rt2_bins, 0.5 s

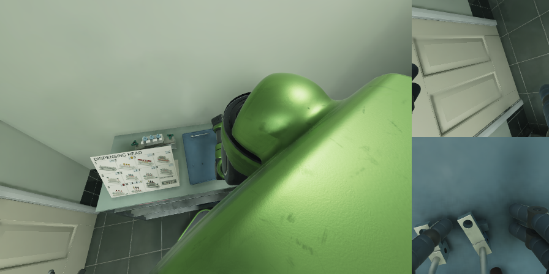R 327 -614 29, 4 3 -100, 75 66 5, 61, tips 0 -40 145, 12 39 147, -12 39 147. L 427 421 110, 68 18 -71, -68 -18 -71, 126, tips 0 75 145, 12 -74 147, -12 -74 147. Base. Head -52 55. Camera 77 -58 919, 35 -45 -82, -79 -61 0

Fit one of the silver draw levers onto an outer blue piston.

0 128 128 128 128 128 128 169 128 133 127 128 124 127 128 124 127 128 128 128 128 128 128 0 128 128 128 128 128 128 128 128 128 128 128 128 128 128
